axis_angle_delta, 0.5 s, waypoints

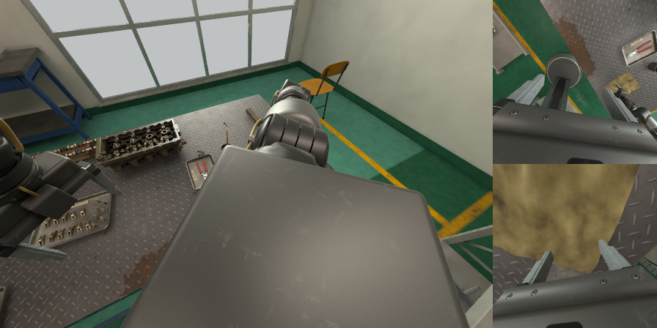R 154 -484 35, 0 0 -100, -100 4 0, 86. L 380 -77 533, 0 0 -100, 0 -100 0, 110. Camera 74 -72 831, 20 -57 -79, -95 -32 0

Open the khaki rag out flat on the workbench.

right position: -0.8 3.7 3.9; rotation: 0.74 -0.67 0.02 0.5; gripper: 7.7
left position: 0.0 0.1 0.0; rotation: -0.84 -0.51 -0.19 0.1
